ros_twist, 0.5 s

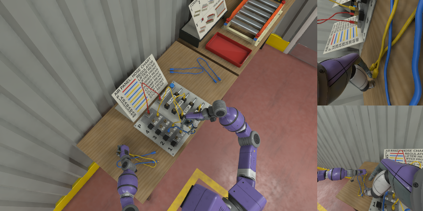R 500 -202 1192, -23 64 -73, 94 34 0, 13, tips 15 27 124, 15 67 125, 7 43 74, -10 40 66. L 755 150 840, 59 43 -69, -59 81 0, 3, tips 15 -33 124, 16 -57 124, 6 -44 74, -10 -40 65. Base. Camera 265 149 2370, 34 -26 -90, -63 -77 -2

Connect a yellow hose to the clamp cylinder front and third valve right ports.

right_twist: {linear: {x: 0.000, y: 0.000, z: 0.000}, angular: {x: 0.00, y: 0.00, z: 0.00}}
right_gripper: {position: 0.013}
right_thumb: {thumb_x: 0.000, thumb_y: 0.000, thumb_z: 0.000}
right_index: {index_x: 0.000, index_y: 0.000, index_z: 0.000}
right_middle: {middle_x: 0.000, middle_y: 0.000, middle_z: 0.000}
right_ring: {ring_x: 0.000, ring_y: 0.000, ring_z: 0.000}
left_twist: {linear: {x: 0.000, y: -0.001, z: -0.009}, angular: {x: 0.00, y: 0.00, z: 0.02}}
left_gripper: {position: 0.009}
left_thumb: {thumb_x: -0.001, thumb_y: 0.017, thumb_z: 0.007}
left_index: {index_x: -0.004, index_y: -0.028, index_z: 0.007}
left_middle: {middle_x: 0.000, middle_y: 0.000, middle_z: 0.005}
left_ring: {ring_x: 0.000, ring_y: 0.000, ring_z: 0.005}
cmd_vel: {linear: {x: 0.000, y: 0.000}, angular: {z: 0.000}}
